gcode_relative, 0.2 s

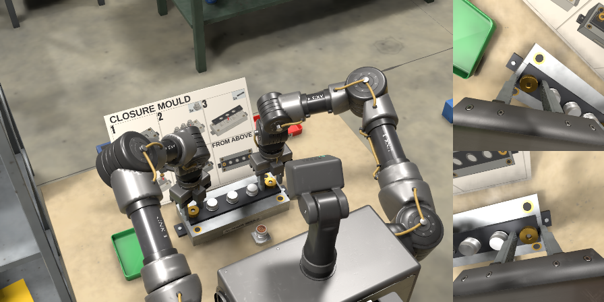R 533 -173 929, 0 0 -100, -4 -100 0, 47. L 542 67 933, 0 0 -100, 34 -94 0, 46. Base. Camera -491 430 2299, 63 -29 -72, -44 -90 -3

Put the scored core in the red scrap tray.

T1 G91 G1 X-0.4 Y-0.2 Z12.5
T2 G91 G1 X-2.3 Y3.8 Z17.4 A0.0 B0.0 C0.0 S45.2
